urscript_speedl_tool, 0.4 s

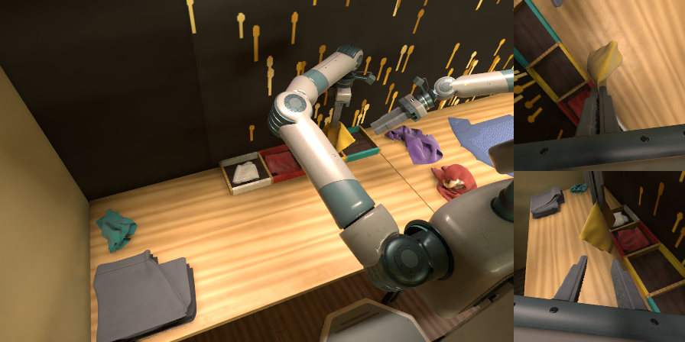R 446 781 944, -80 58 -12, 6 28 96, 42. L 283 752 943, 0 100 0, -11 0 -99, 3. Base. Camera 1097, -1 73 68, 100 1 0

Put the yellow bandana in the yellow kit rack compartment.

speedl(in_tool([0.021, -0.018, 0.046, -0.31, -0.33, -0.17]), a=5) # right
rq_move(170) # right
speedl(in_tool([0.016, -0.002, 0.039, 0.00, -0.01, -0.52]), a=5) # left
rq_move(255) # left
set_base([0.000, 0.000, 0.000])
